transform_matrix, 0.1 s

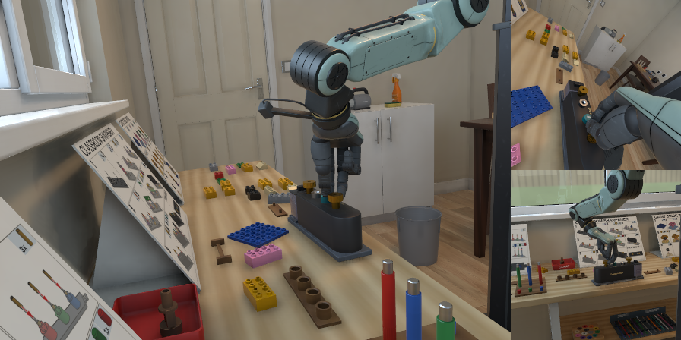R 507 -55 109, 0 0 -100, -78 -63 0, 0, tips 34 62 141, 30 69 148, 8 71 149, -13 51 68. Base. Camera 954 542 325, -42 -88 -21, -89 45 -9
matrix: 0.631 -0.776 0.000 0.507 -0.775 -0.631 -0.004 -0.055 0.003 0.003 -1.000 0.109; gripper: 0.000; thumb: 0.034 0.062 0.141; index: 0.030 0.069 0.148; middle: 0.008 0.071 0.149; ring: -0.013 0.051 0.068
base: 0.000 0.000 0.000

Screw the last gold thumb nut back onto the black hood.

matrix: 0.633 -0.774 0.000 0.509 -0.774 -0.633 0.001 -0.051 0.000 -0.001 -1.000 0.110; gripper: 0.026; thumb: 0.022 0.031 0.148; index: 0.031 0.083 0.150; middle: 0.008 0.083 0.149; ring: -0.013 0.049 0.075
